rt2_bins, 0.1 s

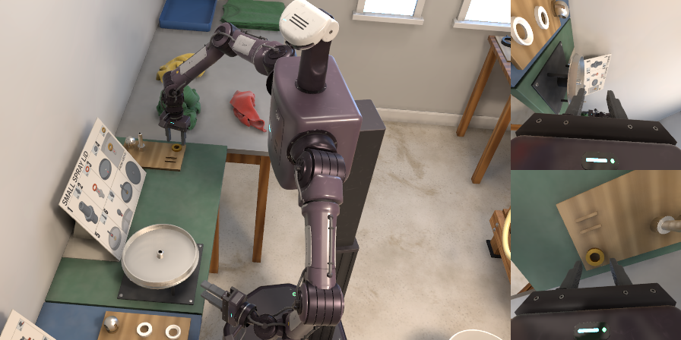R 394 -560 56, 0 0 -100, 89 -46 0, 52. L 347 225 162, 74 -67 0, 0 0 100, 41. Base. Camera 412 1090 1476, -15 -71 -69, -99 16 5

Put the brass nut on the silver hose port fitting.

0 129 129 128 128 128 128 135 128 129 128 128 128 128 160 128 128 128
